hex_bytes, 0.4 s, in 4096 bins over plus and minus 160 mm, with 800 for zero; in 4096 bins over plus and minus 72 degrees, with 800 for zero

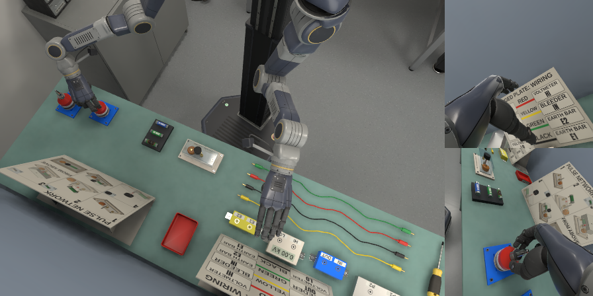R -520 1085 590, 0 100 0, 41 0 -91, 28, tips 15 25 124, 24 68 125, 6 69 125, -10 40 66, -21 39 60. L 96 858 115, -13 87 -48, 22 50 84, 96, tips 15 12 123, 21 -106 124, 4 -106 125, -13 -107 122, -28 -104 102. Base. Camera 1181, -2 94 34, 100 2 0

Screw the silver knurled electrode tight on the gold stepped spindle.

7FC808813800800800B608008008008008008008008008008008008008008008008047FE803800800800000800800800800800800800800800800800800800800800800800800
